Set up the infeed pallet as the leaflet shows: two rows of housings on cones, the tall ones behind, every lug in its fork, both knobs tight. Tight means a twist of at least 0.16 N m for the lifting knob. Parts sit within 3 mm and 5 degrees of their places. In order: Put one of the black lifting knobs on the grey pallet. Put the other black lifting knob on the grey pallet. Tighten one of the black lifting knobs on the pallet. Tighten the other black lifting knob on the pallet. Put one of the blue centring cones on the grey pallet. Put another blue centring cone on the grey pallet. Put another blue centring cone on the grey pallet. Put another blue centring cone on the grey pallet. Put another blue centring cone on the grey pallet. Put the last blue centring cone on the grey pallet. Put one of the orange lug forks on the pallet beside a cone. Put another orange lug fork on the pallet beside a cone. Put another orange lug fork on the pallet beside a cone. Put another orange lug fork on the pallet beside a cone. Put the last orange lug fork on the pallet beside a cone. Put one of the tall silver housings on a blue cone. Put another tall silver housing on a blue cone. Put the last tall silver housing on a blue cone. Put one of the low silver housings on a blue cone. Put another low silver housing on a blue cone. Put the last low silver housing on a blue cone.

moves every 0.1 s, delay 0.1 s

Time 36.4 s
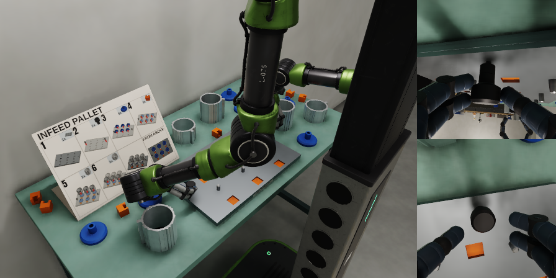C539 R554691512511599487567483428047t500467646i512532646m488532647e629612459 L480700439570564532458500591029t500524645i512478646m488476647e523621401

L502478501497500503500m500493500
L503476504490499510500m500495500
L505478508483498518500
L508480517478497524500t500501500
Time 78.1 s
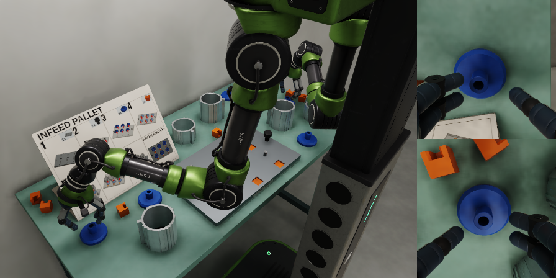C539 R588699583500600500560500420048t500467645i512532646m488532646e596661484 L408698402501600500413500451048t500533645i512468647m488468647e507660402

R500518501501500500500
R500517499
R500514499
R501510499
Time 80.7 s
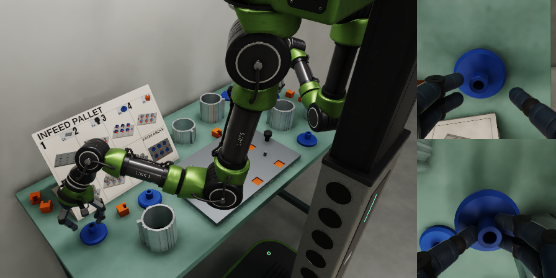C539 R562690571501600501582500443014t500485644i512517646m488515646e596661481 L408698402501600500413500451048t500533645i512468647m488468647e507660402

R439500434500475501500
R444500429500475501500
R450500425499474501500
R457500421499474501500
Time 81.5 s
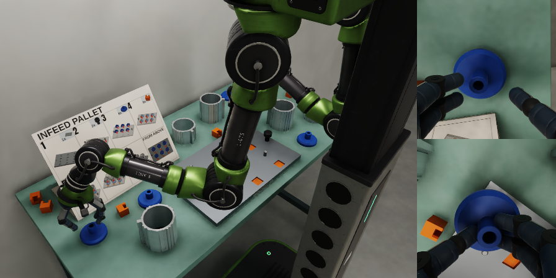C539 R529690527501600501600500495014t500485644i512517646m488515646e608660471 L408698402501600500413501451048t500533645i512468647m488468647e507660402

R494512465499487501500
R498510482
R500506491
R501502496499499500500
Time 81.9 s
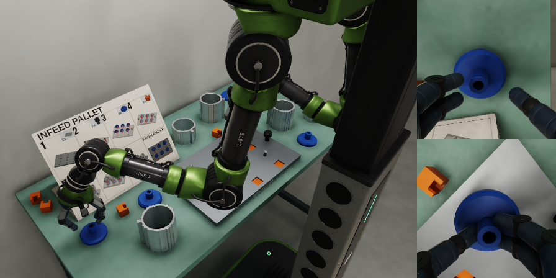C539 R526693514500600501599500511014t500485644i512517646m488515646e614659470 L408698402501600500413501451048t500533645i512468647m488468647e507660402

hold
hold
hold
R500502500501500499500 L503502502
R500505499503500497500 L505505504500499501500
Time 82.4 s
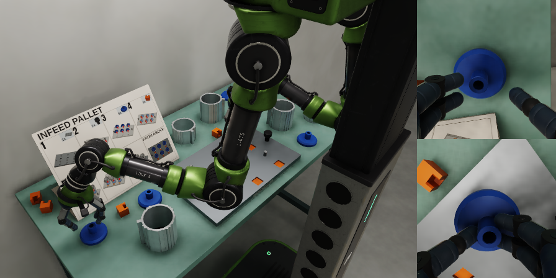C539 R526694512500600500599500512014t500485644i512517646m488515646e614658470 L408698402501600500413501451048t500533645i512468647m488468647e507660402

R500511499 L505510504
R501515499 L504514503
R501517500 L503516501
R501516499 L502516501
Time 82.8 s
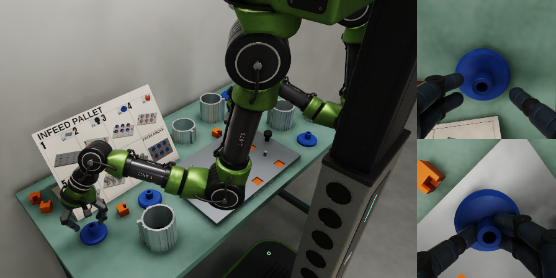C539 R525697512503600503599497512014t500485644i512517646m488515646e615659471 L409701403500600500413500451048t500533645i512468647m488468647e509660402

R501514500 L501513500
R501510499 L501510500
R501506500
hold
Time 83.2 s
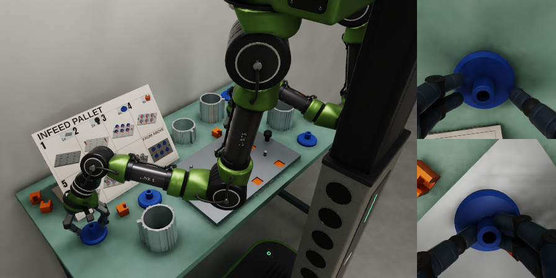C539 R525702512503600503599497512014t500485644i512516646m488515646e615658471 L409705403500600500413500451048t500533645i512468647m488468647e510660402

hold
hold
hold
Rt500506498i500493498m500495499 L500500500t500492500i500509500m500508500
R501500500t500499500i500499500m500499500 Lt500488500i500512500m500512500
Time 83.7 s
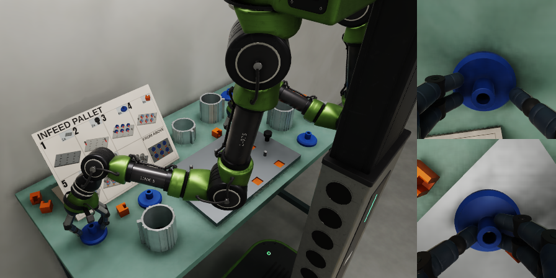C539 R525702512503600503599497512014t500485644i512517646m488515646e615658471 L409706403500600500413500451048t500533645i512468647m488468647e510660402

Rt500498500i500501500m500501500 Lt500488500i500513500m500512500
R501499500t500498500i500503500m500503500 L501500500t500488500i500513500m500512500
R501497500t500497500i500504500m500504500 Lt500494500i500505500m500505500
R501494499t500492500i500508500m500509500 L501499500t500496499i500504499m500504499
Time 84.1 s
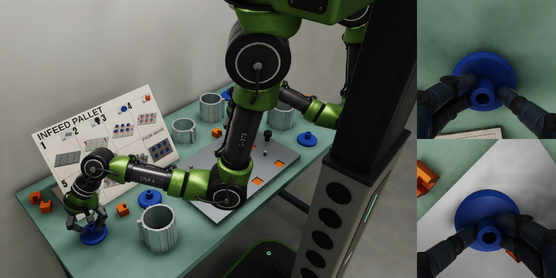C539 R525702512503600503599497512019t500482644i512519646m488517646e615658471 L409707403500600500413500451019t500518646i512483647m488482647e510660402

R501486499t500486501i500512500m500514500 L501495499t500493496i500505497m500506497
R502478503 L502488500500501500500t500489494i500509496m500509496
R509475520500504500500i500507500 L504474502500504500500t500489495
R517476539500509500500t500496500 L510462508500509500500t500489496i500510497m500510497
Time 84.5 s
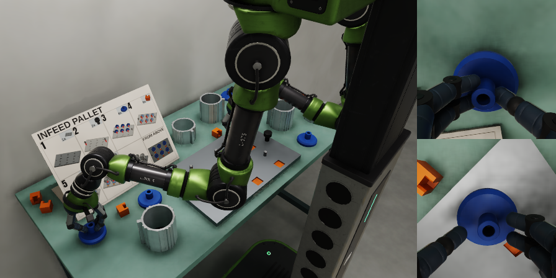C539 R526698513503600503599497512043t500469645i512530647m488530646e615658471 L409705403500600500413500451013t500515644i512485646m488484646e510660402

R523482556500513500500t500498500 L524457522500515500500
R524488566500514501500 L541461536500520500500t500488496i500511496m500511496
R522494571500515501500 L554472548500523500500
R519498573500515501500 L562483555500524500500
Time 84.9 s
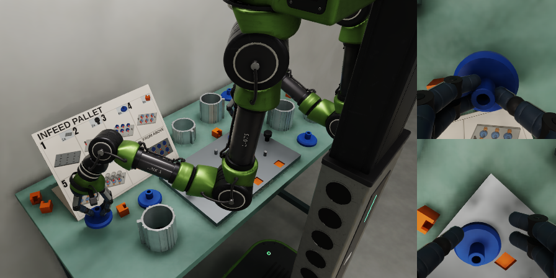C539 R531692530502600502600498499047t500467645i512532646m488532646e609659470 L417693410500600500406499466013t500515644i512486646m488485646e514661402

R513500575500515500500 L565492558501525500500
R508501575500515500500 L566497559501525499500
R502502575501515500500 L566499559501526499500
R496503575501515500500 L566500560501526499500
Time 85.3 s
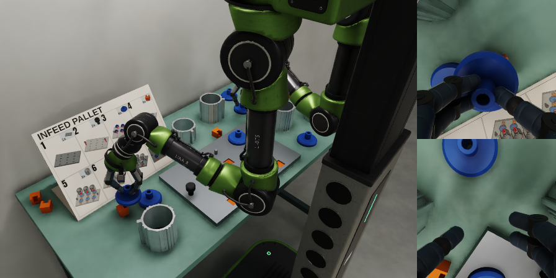C539 R535692553502600500598498483048t500467645i512532646m488532646e598661479 L437690429499600500400499492012t500515644i512486646m488485646e528661398

R490504574501515501500 L567500559501526499500
R485505573500515501500 L567500559501525499500
R481506572500515501500 L567500559501525499500
R476507569501515501500 L566500559501525499500
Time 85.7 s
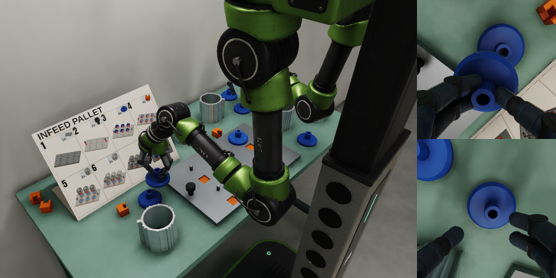C539 R532694577501600500594499467048t500467645i512532646m488532646e589660495 L457690448499600499402499520012t500515644i512486646m488485646e535659389

R474508563501514501500 L562503555501524499500
R474509554501512500500 L555505548501521499500
R478507541501509500500 L541509535501517499500
R484505527501506500500 L527512523501512499500
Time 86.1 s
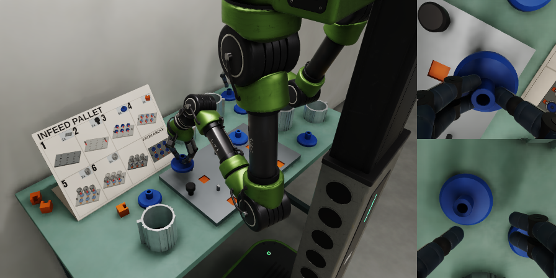C539 R524697597501600499588499453048t500467645i512532646m488532646e580655512 L476691465499600500410499544012t500515644i512486646m488485646e531659383

R490503515501504501500 L515510512
hold
hold
R500499499
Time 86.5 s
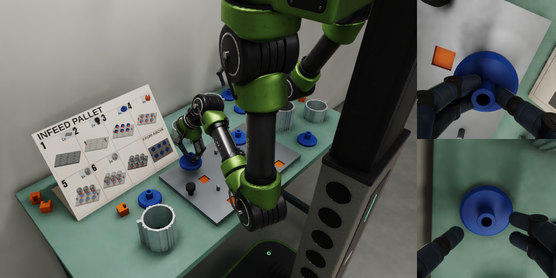C539 R521698602500600500586499449048t500467645i512532646m488532646e577652518 L481694469500600500414500551012t500515644i512486646m488485646e529659383

hold
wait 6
R500503499 L499504498499500498500
R501509499 L498509498498500496500
R501515499 L498516498
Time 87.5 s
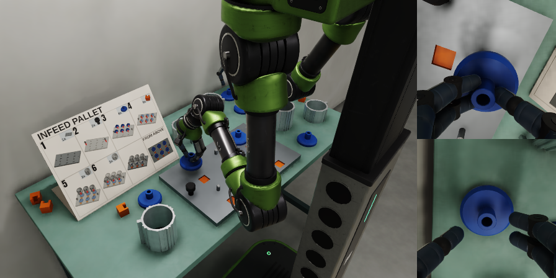C539 R521698602500600500586500449048t500467645i512532646m488532646e577652517 L481694469500600500414500551012t500515644i512486646m488485646e529659383

R501519499 L499520499499500497500
R501518499 L500519499
R500514499 L501515499
R500509499 L500509499
